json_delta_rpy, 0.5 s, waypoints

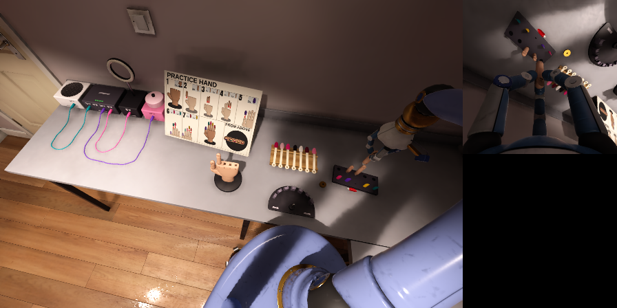R 569 -24 218, 2 0 -100, -45 89 -1, 10, tips 0 -14 146, 11 6 146, -11 6 146. Base. Head 33 59. Camera -3 188 825, 43 28 -86, 54 -84 0

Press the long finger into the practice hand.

{"arm": {"position": {"x": -97.0, "y": 148.6, "z": 48.2}, "rotation": {"roll": 0.2, "pitch": 0.5, "yaw": -1.1}, "grip": 0.00, "thumb": {"thumb_x": 0.0, "thumb_y": 15.0, "thumb_z": -8.1}, "index": {"index_x": -20.8, "index_y": -11.9, "index_z": -13.9}, "middle": {"middle_x": 20.8, "middle_y": -11.9, "middle_z": -13.9}}, "base": {"forward": 0.0, "left": -0.1, "turn_left": 0.0}}
